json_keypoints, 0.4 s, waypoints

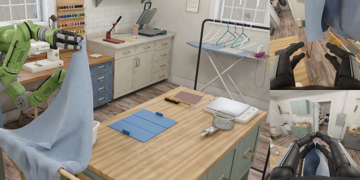R 727 134 1629, 92 37 -9, 37 -93 0, 0, tips 18 -1 146, 18 7 148, -18 5 147, -18 -4 146. L 567 225 1231, 82 -33 -47, -38 -93 -1, 60, tips 18 38 147, 18 -38 146, -18 -38 146, -18 38 146. Camera 1706 -711 1924, -58 73 -36, 77 64 5
{"right": {"points": [616.3, 89.6, 1640.0, 723.4, 143.4, 1628.9, 730.9, 124.8, 1629.0], "thumb": [18.4, -1.2, 146.5], "index": [18.4, 7.4, 147.9], "middle": [-18.4, 5.2, 146.9], "ring": [-18.4, -4.3, 146.4]}, "left": {"points": [468.5, 264.6, 1287.5, 551.7, 188.2, 1230.6, 581.9, 261.9, 1231.5], "thumb": [18.1, 37.9, 146.5], "index": [18.4, -37.8, 146.2], "middle": [-18.4, -37.9, 146.5], "ring": [-18.4, 38.2, 146.2]}}

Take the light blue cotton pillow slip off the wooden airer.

{"right": {"points": [615.7, 89.0, 1640.0, 722.8, 142.9, 1629.0, 730.3, 124.3, 1629.0], "thumb": [18.4, 31.6, 121.6], "index": [18.4, -39.6, 108.2], "middle": [-18.4, -39.3, 109.7], "ring": [-18.4, 39.4, 109.7]}, "left": {"points": [455.8, 237.4, 1265.6, 552.5, 175.5, 1209.5, 580.4, 252.7, 1241.7], "thumb": [18.1, 41.8, 146.5], "index": [18.4, -42.5, 146.2], "middle": [-18.4, -41.6, 146.5], "ring": [-18.4, 42.2, 146.2]}}
